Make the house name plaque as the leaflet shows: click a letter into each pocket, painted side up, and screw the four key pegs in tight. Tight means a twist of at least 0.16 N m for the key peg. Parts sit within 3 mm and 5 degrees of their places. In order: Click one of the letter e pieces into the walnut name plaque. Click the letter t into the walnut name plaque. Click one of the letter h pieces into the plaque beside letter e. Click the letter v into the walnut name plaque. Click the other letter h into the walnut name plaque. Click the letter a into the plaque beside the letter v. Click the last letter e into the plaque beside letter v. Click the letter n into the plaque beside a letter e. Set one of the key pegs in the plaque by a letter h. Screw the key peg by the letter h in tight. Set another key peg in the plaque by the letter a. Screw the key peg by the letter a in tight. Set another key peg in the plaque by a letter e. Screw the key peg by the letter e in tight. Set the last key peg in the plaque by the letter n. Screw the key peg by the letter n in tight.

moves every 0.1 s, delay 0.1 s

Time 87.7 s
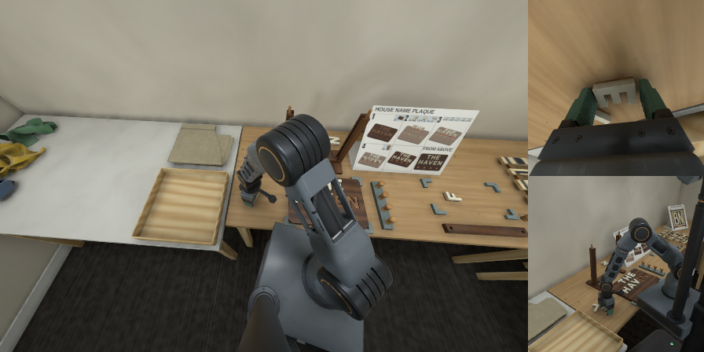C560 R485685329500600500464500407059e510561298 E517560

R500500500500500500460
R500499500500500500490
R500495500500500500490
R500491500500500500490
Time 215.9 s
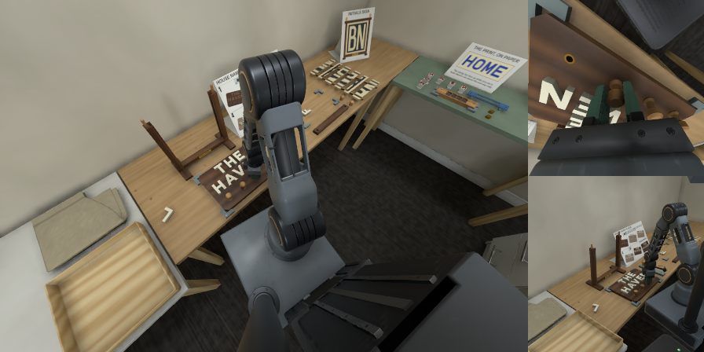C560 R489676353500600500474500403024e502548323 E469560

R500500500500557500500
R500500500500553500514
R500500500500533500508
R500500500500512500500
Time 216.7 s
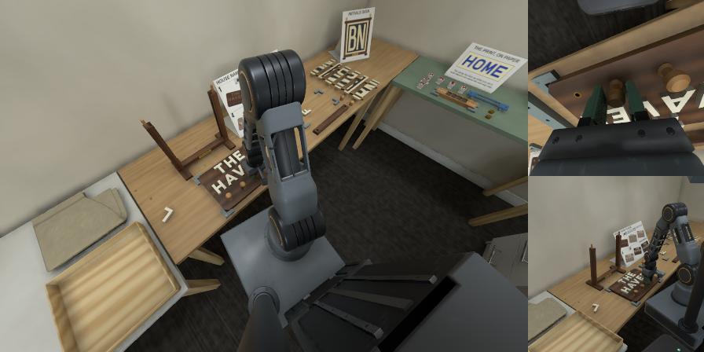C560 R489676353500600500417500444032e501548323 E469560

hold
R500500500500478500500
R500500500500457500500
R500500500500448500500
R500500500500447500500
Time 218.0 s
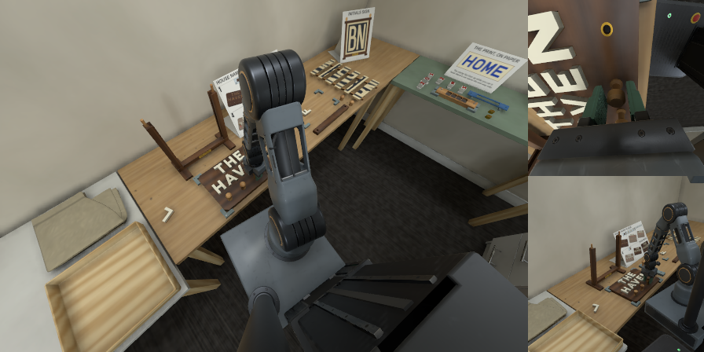C560 R488676353500600500584500446032e502548323 E469560

R500500500500448499500
R501500500500447499500
R500500500500447500500
R500499500500447500500
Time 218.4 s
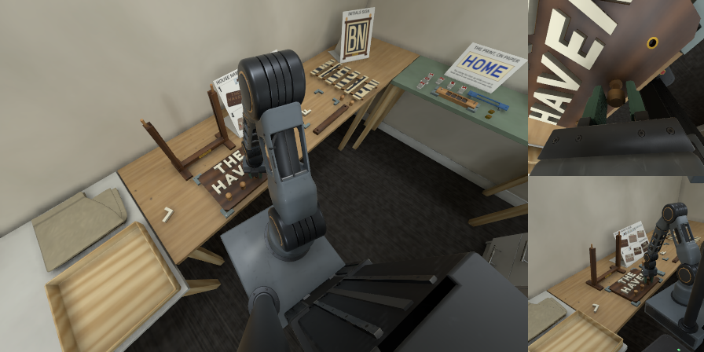C560 R489676353501600501599499511032e501548323 E469560

R500499500500447500500
R500500500500448500500
R500500500500448500500
R500500500500447500500
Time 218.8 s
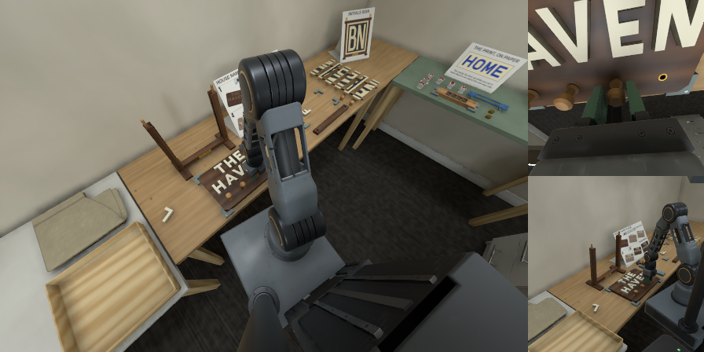C560 R489676354500600501563499578032e502548323 E469560

R500500500500447500500
R500500500500447500500
R500500500500448499500
R500500500500448499500
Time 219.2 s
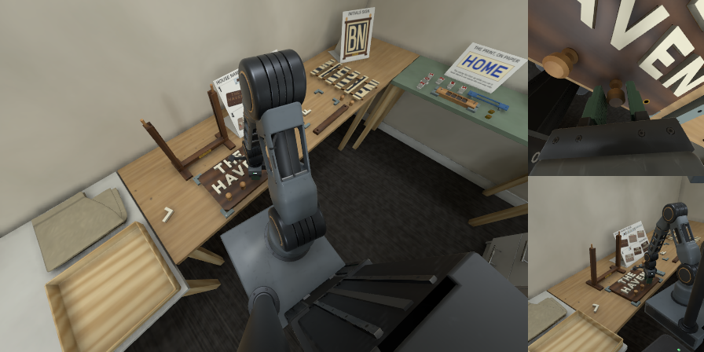C560 R488676353500600501489499599032e502548323 E469560

R500500500500447500500
R500500500500447500500
R501499500500448500500
R500500500500448500500
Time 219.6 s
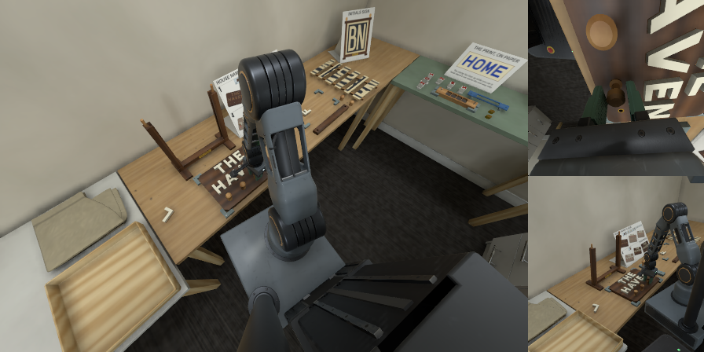C560 R488676353500600501417500555032e502548323 E469560

R500500500500447500500
R500500500500451500500
R500499500500469500500
R500500500500488500500
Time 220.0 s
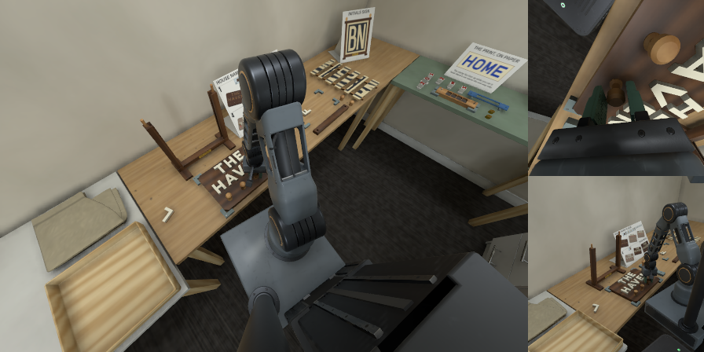C560 R489676353500600501400500492032e502548323 E469560

hold
R500500500500501500468
hold
hold
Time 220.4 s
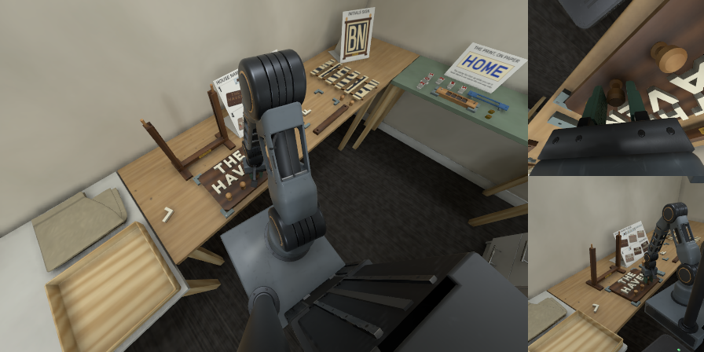C560 R489676353500600501402500482032e502548323 E469560

hold
hold
hold
R500500500500503500500
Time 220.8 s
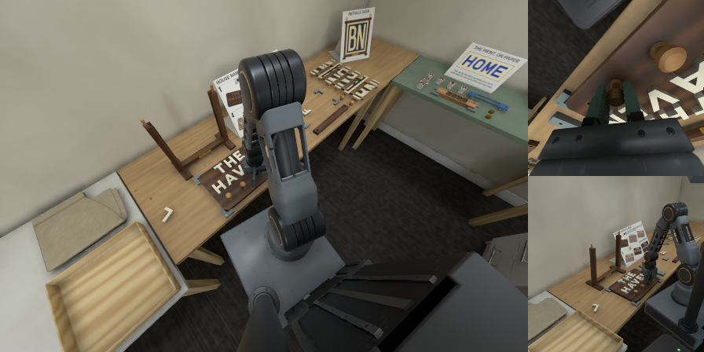C560 R489676353500600501402500482024e502548323 E469560

R500500500500523500500
R500500500500544500500
R500500500500554500500
R500500500500556500500
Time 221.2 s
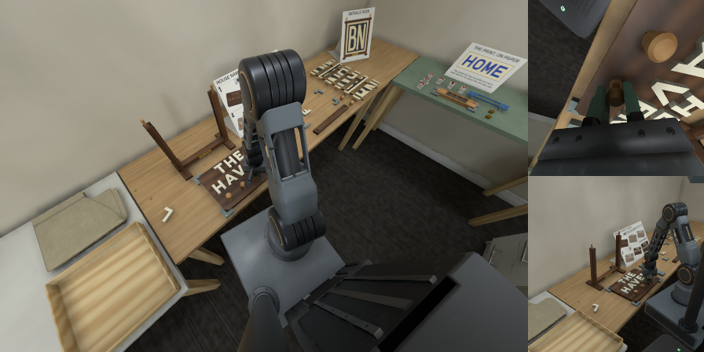C560 R489676353500600501403500525024e502548323 E469560

R500500500500556500500
R500500500500557500500
R500500500500557500500
R500500500500556500500
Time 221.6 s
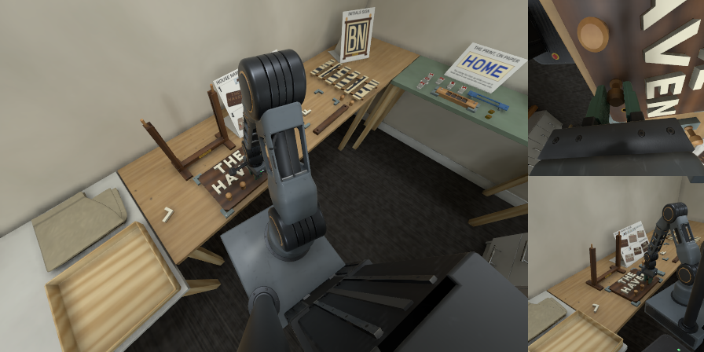C560 R489676353500600500445500583024e502548323 E469560

R500500500500556500500
R500500500500557500500
R500500500500557500500
R500500500500556500500
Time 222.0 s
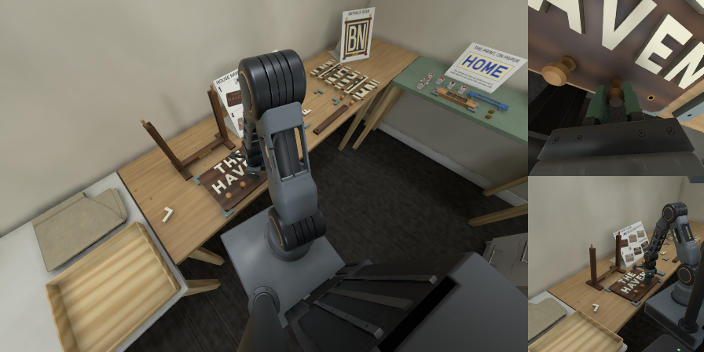C560 R489676353500600500525500597024e502548323 E469560

R500500500500556500500
R500500500500556500500
R500500500500556500500
R500500500500557500500
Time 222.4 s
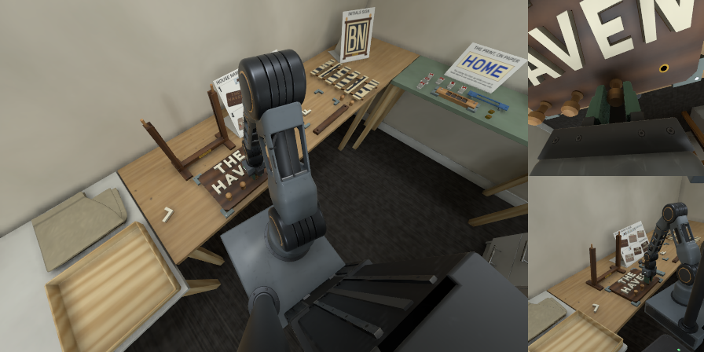C560 R489676353500600500593500537024e502548323 E469560

R500500500500557500500
R500500500500556500500
R500500500500556500500
R500500500500556500500
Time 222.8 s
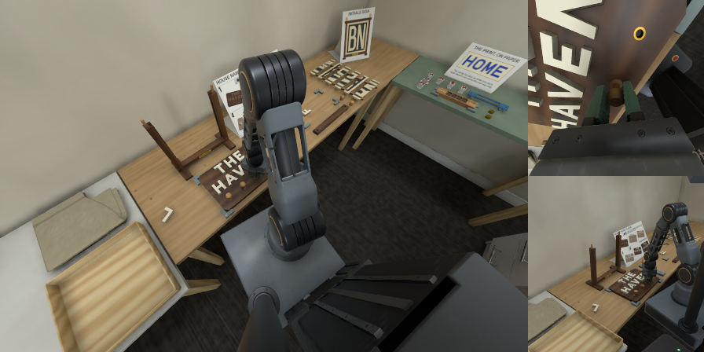C560 R489676353500600500590500456024e502548323 E469560

R500500500500557500500
R500500500500557500500
R500500500500556500500
R500500500500556500500
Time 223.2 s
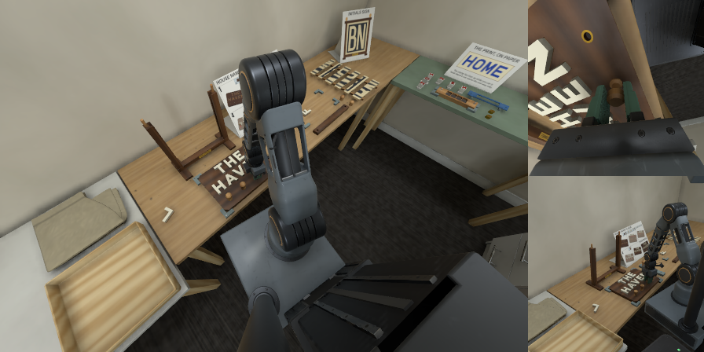C560 R489676353500600500537500407024e502548323 E469560

R500500500500556500500
R500500500500556500500
R500500500500556500500
R500500500500553500514
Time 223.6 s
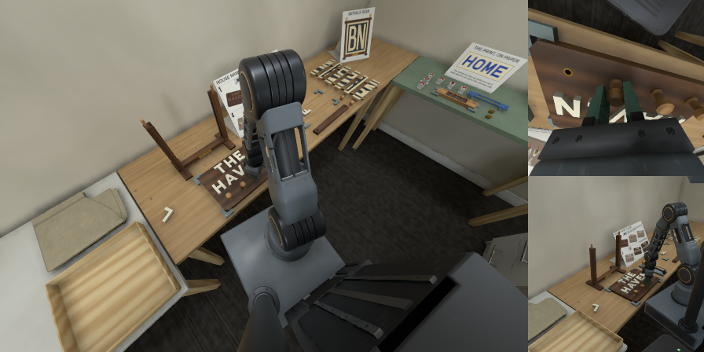C560 R489676353500600501456500410024e502548323 E469560

R500500500500534500507
hold
R500500500500502500500
hold
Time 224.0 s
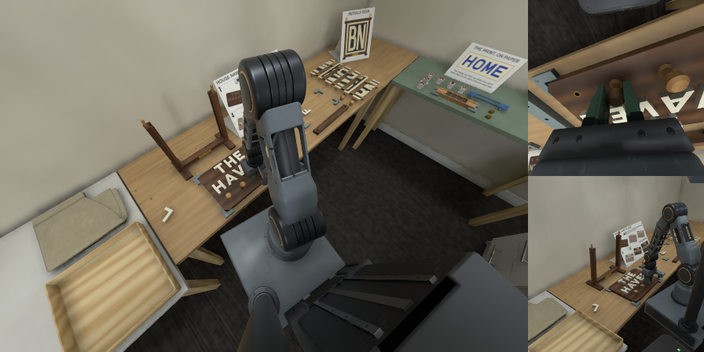C560 R489676353500600501418500443024e502548323 E469560

hold
hold
hold
R500500500500478500500
R500500500500456500500
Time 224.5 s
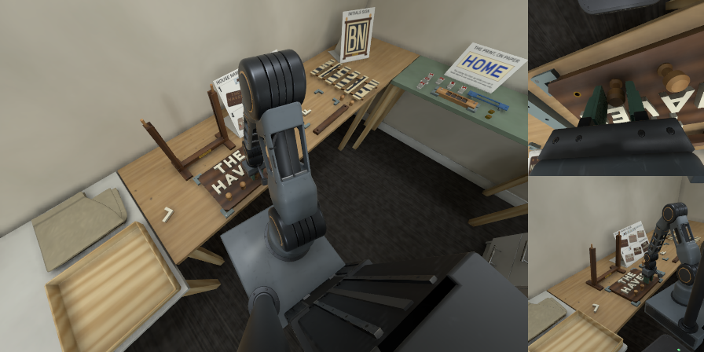C560 R488676353500600501425500434031e502548323 E469560

R500500500500448500500
R500500500500448500500
R500500500500447500500
R500500500500447500500
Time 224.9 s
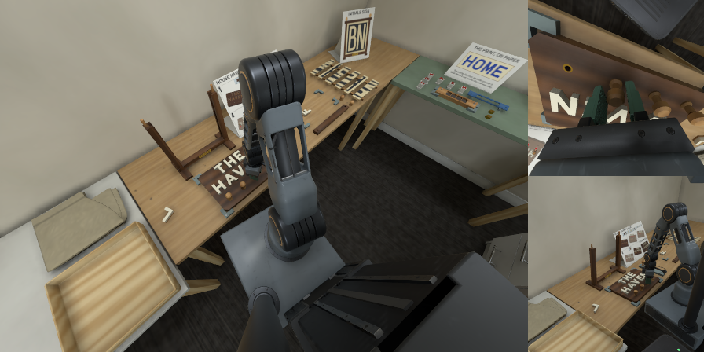C560 R488676353500600501493501400031e502548323 E469560

R500500500500447500500
R500500500500448499500
R500500500500448499500
R500500500500447500500
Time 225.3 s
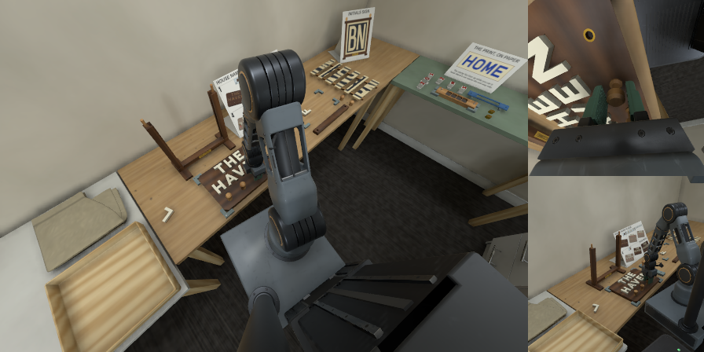C560 R488676353500600501557500418031e501548323 E469560

R501500500499447500500
R501500500499448500500
R500500501500448500500
R500500501500447500500
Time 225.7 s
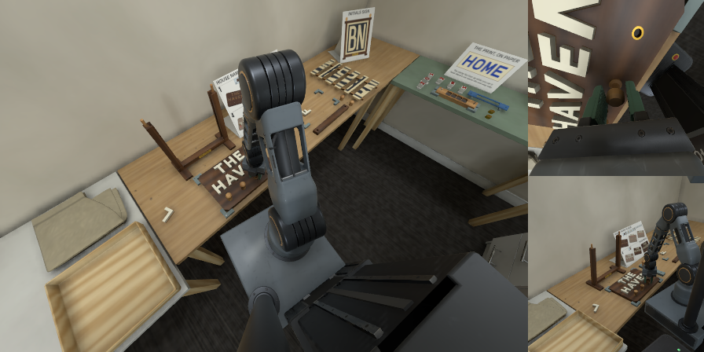C560 R489676354500600500600500492031e502548323 E469560

R500500500500447500500
R500500500500447500500
R500500500500447500500
R500500500500448500500
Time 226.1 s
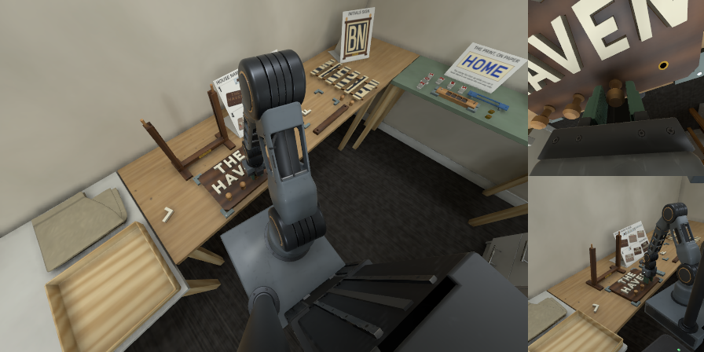C560 R489676354500600500582500557031e501548323 E469560

R500500500500448500500
R500500500500448500500
R500500500500447500500
R500500500500447500500
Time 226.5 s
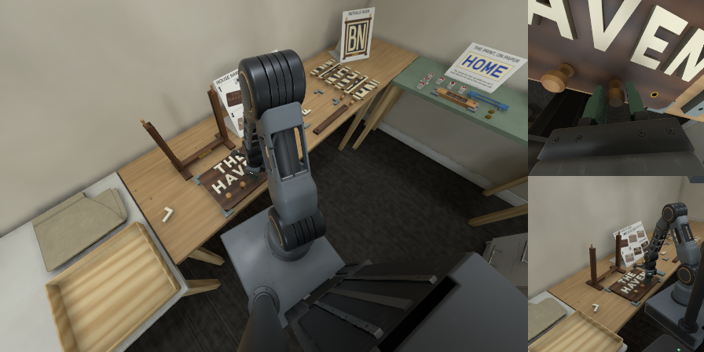C560 R489676354500600501508499600031e501548323 E469560

R500500500500447500500
R500500500500447500500
R500500500500448500500
R500500500500448500500
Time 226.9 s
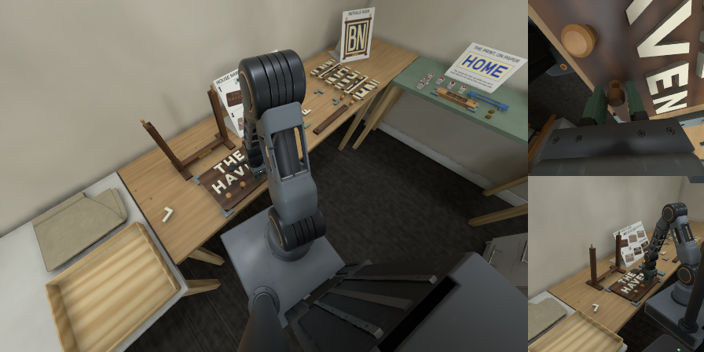C560 R489676354500600500436500577031e502548323 E469560

R500500500500447500500
R500500500500447500500
R500500500500448500500
R500499500500451500500
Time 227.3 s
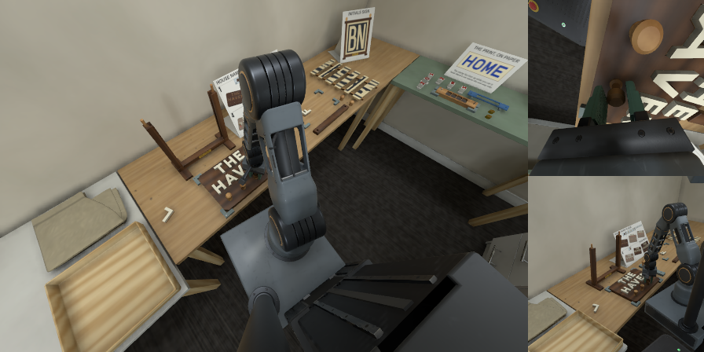C560 R489676354500600500400500509031e502548323 E469560

R500499500500469500500
R500500500
R500500500500498500500
R500500500500500500469
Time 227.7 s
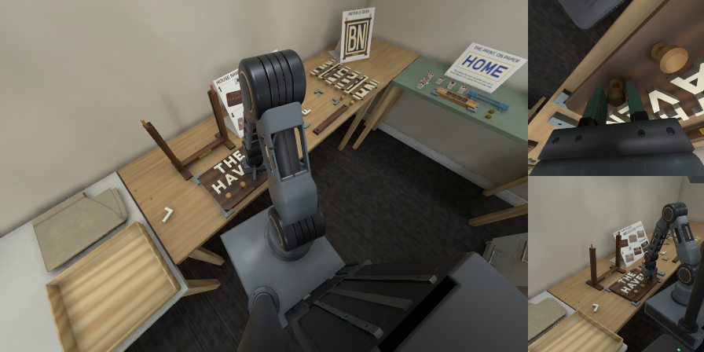C560 R489676354500600500402500481031e502548323 E469560

hold
hold
hold
hold
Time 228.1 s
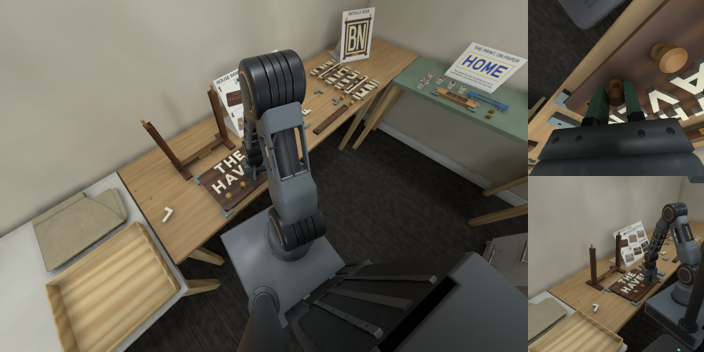C560 R489676354500600500402500481025e502548323 E469560

hold
R500500500500504500500
R500500500500523500500
R500500500500544500500
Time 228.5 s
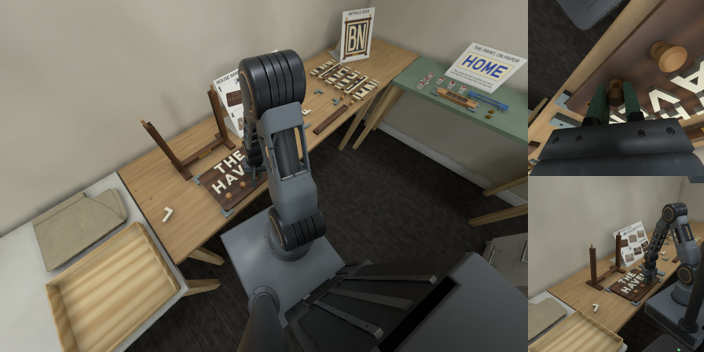C560 R489676354500600500401500487024e502548323 E469560

R500500500500554500500
R500500500500556500500
R500500500500557500500
R500500500500557500500
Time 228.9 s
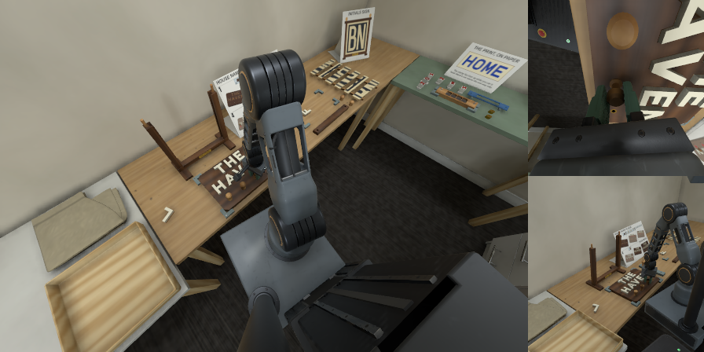C560 R489676354500600500428500570024e502548323 E469560

R500500500500556500500
R500500500500556500500
R500500500500557500500
R500500500500557500500
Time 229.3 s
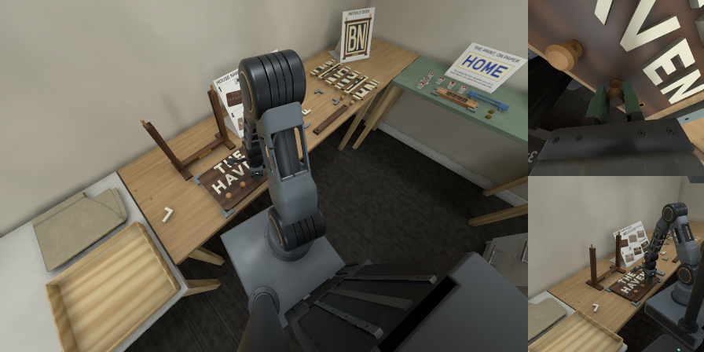C560 R489676353500600500493500600024e502548323 E469560

R500500500500557500500
R500500500500556500500
R500500500500556500500
R500500500500556500500
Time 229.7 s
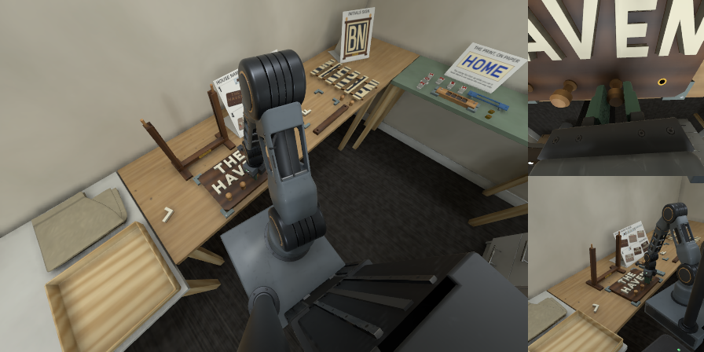C560 R489676353500600500577500564024e502548323 E469560

R500500500500556500500
R500500500500557500500
R500500500500557500500
R500500500500556500500
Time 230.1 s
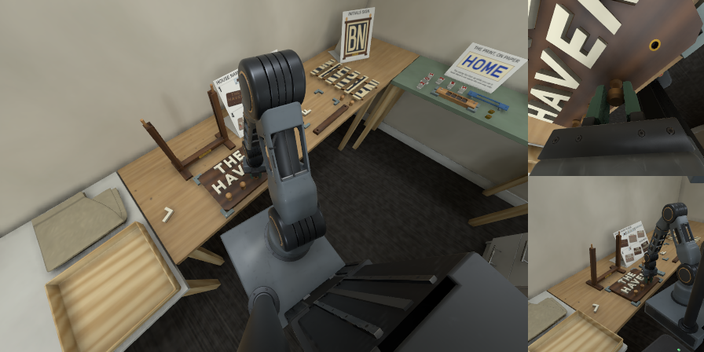C560 R489676353500600500599500486024e501548323 E469560

R500500500500556500500
R500500500500557500500
R500500500500557500500
R500501500500557500500
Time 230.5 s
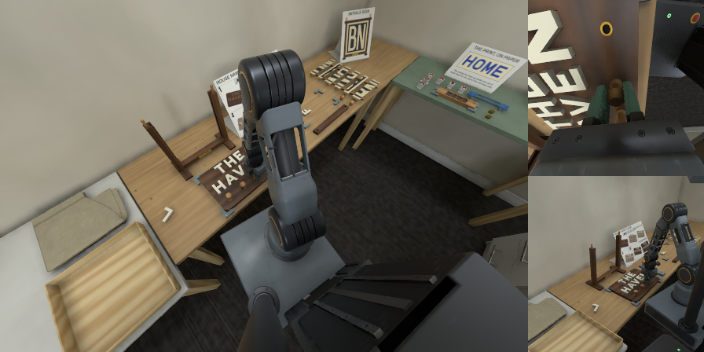C560 R489676353500600500556500417024e501548323 E469560

R500501500500556500500
R500501500500556500500
R500501500500557500500
R500501500500556500500
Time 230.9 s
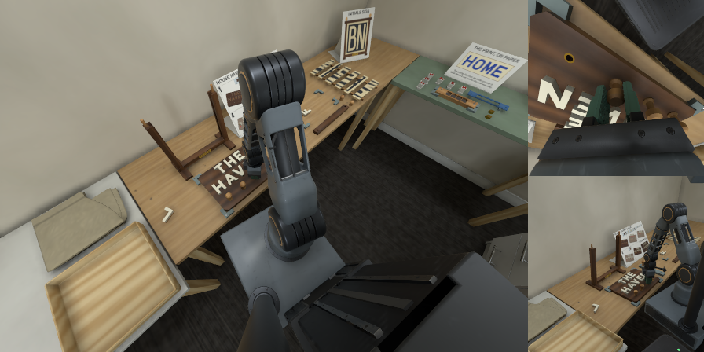C560 R488676353500600500486500401024e501548323 E469560

R500501500500556500500
R500501500500553500515
R500501500500534500508
hold
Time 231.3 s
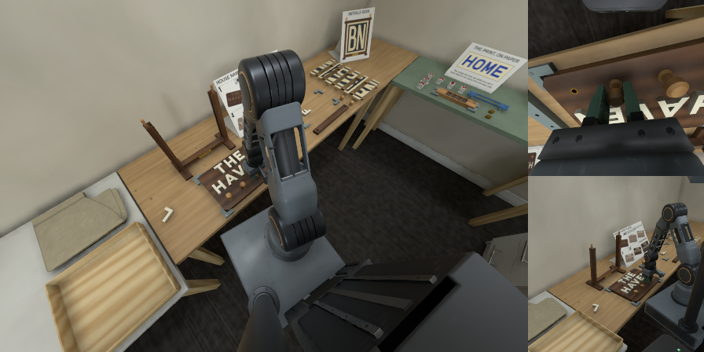C560 R488676354500600500421500439024e501548323 E469560

R500500500500502500500
hold
hold
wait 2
R500500500500476500500
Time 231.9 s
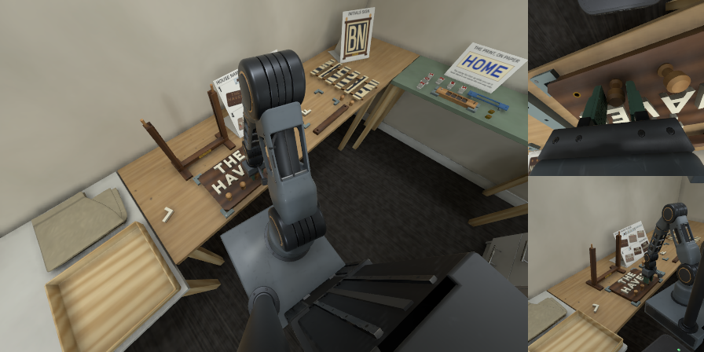C560 R488676353500600500418500443032e501548323 E469560

R500500500500453500500
R500500500500445500500
R500500500500445500500
R500500500500444500500
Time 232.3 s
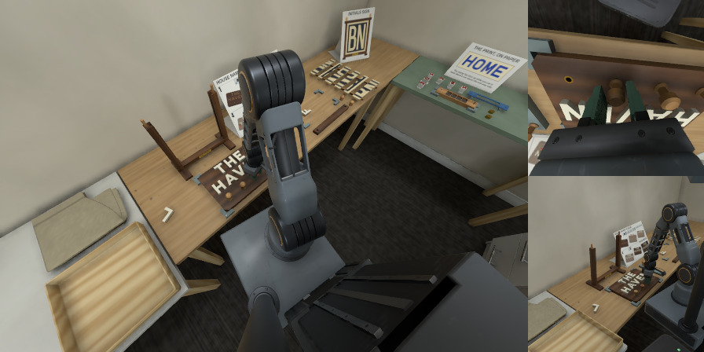C560 R488676354500600500468500405032e501548323 E469560

R500500500500443500500
R500500500500443500500
R501500500500444500500
R501500500500444500500
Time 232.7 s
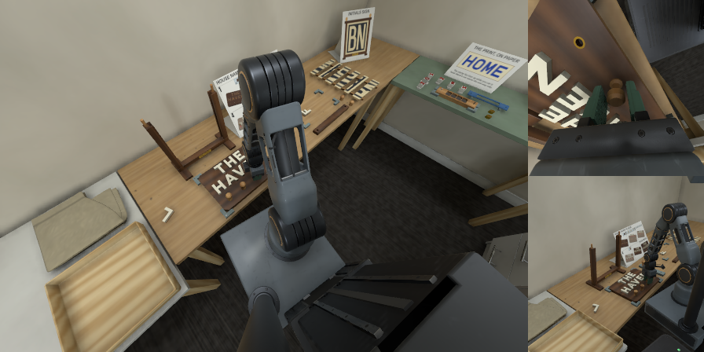C560 R488676353500600501550500413032e501548323 E469560

R500500500500444500500
R500500500500444500500
R500500500500444500500
R500500500500444500500
